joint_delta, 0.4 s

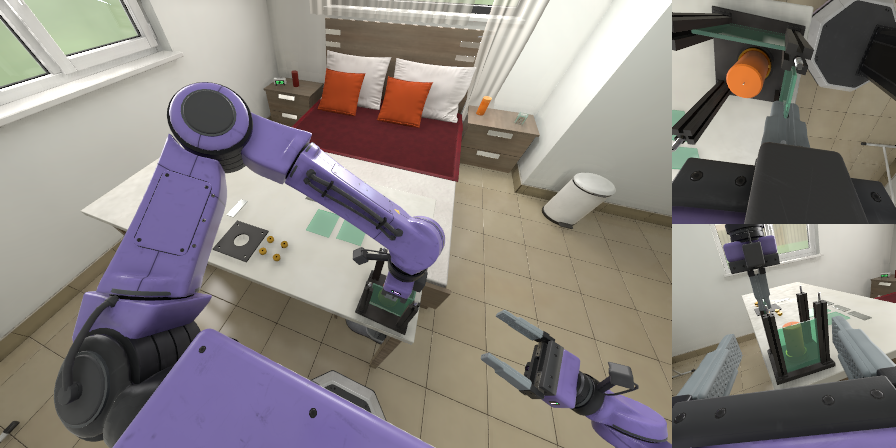R joints 124 111 23 121 152 65 -137, 356 -228 189, 28 96 4, 96 -28 0, 94. L joints 121 14 62 114 -47 -72 15, 368 -7 176, 0 0 -100, -100 2 0, 3. Torso joints 762. Base. Camera 120 30 693, 58 25 -77, 40 -92 0

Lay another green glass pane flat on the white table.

L505511513503514480503501 B500500500
